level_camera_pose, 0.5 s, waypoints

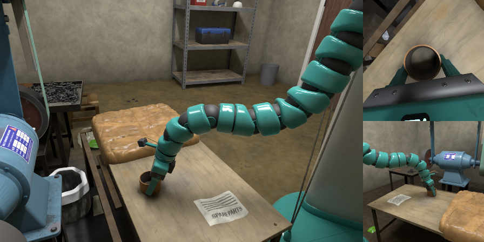R -77 574 638, -34 94 2, 6 0 100, 75. Camera 598, 2 46 89, 100 -5 0
R481643410466594502506500600075

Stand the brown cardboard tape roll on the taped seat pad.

R481640410466594502506500600072
